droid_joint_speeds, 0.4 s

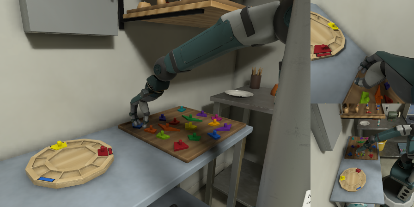R joints -31 2 113 29 -2, 477 266 88, 0 -3 -100, 84 54 -2, 24, tips 15 27 124, 24 66 125, 6 66 125. Torso joints 395. Base. Camera -216 356 367, 94 -20 -28, -20 -98 1

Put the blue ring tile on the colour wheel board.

[0.62, -0.35, 0.36, 0.01, 0.06, 0.75, 0.000, 0.000, 0.000, 0.000, 0.000, 0.000, 0.000, 0.000, 0.000, 0.000, 0.000, 0.000, 0.000]
